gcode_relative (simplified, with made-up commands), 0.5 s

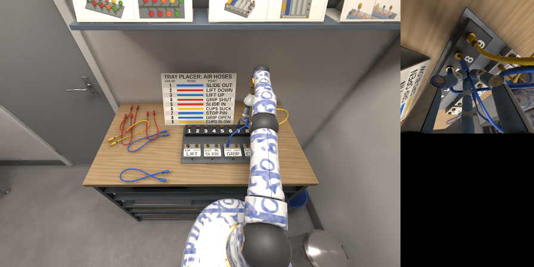R 637 -110 109, -28 7 -96, -96 -7 27, 6, tips 0 -10 148, 10 7 148, -9 5 148. Base. Head 0 50. Camera 17 151 734, 64 0 -77, 0 -100 0

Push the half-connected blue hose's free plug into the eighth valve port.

G91 G1 X0.0 Y0.0 Z0.0 A0.0 B0.0 C0.0 S5.0
M100 (thumb) 0.0 -7.5 -1.0
